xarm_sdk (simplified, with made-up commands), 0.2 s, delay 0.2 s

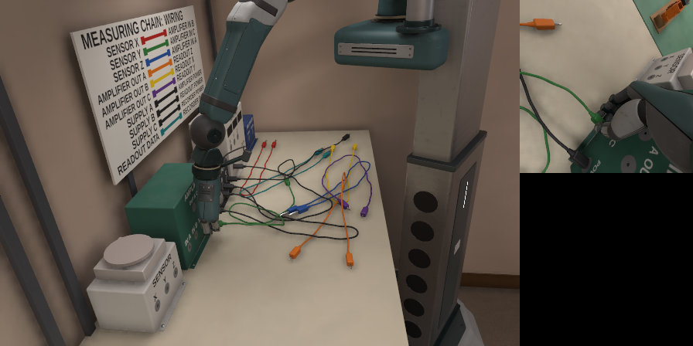R 255 539 52, 41 -34 -85, -44 74 -50, 8, tips 16 36 125, 24 58 126, 7 59 125. Base. Camera -395 1036 567, 62 -65 -44, -75 -66 -9
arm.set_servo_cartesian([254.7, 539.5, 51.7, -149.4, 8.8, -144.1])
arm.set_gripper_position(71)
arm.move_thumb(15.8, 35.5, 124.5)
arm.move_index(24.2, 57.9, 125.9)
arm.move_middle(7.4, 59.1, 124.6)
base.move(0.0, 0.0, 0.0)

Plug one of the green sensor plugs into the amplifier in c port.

arm.set_servo_cartesian([270.0, 550.4, 53.0, -149.5, 8.9, -144.1])
arm.set_gripper_position(0)
arm.move_thumb(21.6, 71.3, 105.9)
arm.move_index(19.4, 35.8, 115.6)
arm.move_middle(5.0, 42.7, 116.2)
base.move(0.1, 0.0, 0.0)
